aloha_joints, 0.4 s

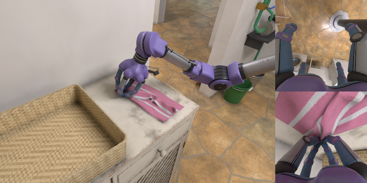R joints 40 26 81 67 -123 -9, 738 -469 1022, 39 -2 -92, 63 74 26, 5, tips 0 -11 179, 14 3 180, 0 13 180, -14 0 179. L joints 24 138 127 -70 103 -98, 328 364 1309, 0 0 -100, 0 -100 0, 195, tips 0 110 179, 110 0 179, 0 -110 179, -110 0 179. Camera 851 245 1632, -19 -74 -64, -98 22 4
[0.421, 2.412, 2.221, -1.214, 1.791, -1.712, 1.00, 0.000, 0.110, 0.179, 0.110, 0.000, 0.179, 0.000, -0.110, 0.179, -0.110, 0.000, 0.179, 0.704, 0.457, 1.410, 1.165, -2.139, -0.161, 0.03, 0.000, -0.011, 0.179, 0.014, 0.003, 0.180, 0.000, 0.013, 0.180, -0.014, 0.000, 0.179]

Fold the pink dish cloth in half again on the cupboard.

[0.419, 2.416, 2.220, -1.210, 1.788, -1.713, 1.00, 0.000, 0.110, 0.179, 0.110, 0.000, 0.179, 0.000, -0.110, 0.179, -0.110, 0.000, 0.179, 0.699, 0.458, 1.409, 1.161, -2.133, -0.165, 0.00, 0.000, -0.007, 0.179, 0.013, 0.000, 0.179, 0.000, 0.004, 0.180, -0.005, 0.000, 0.180]
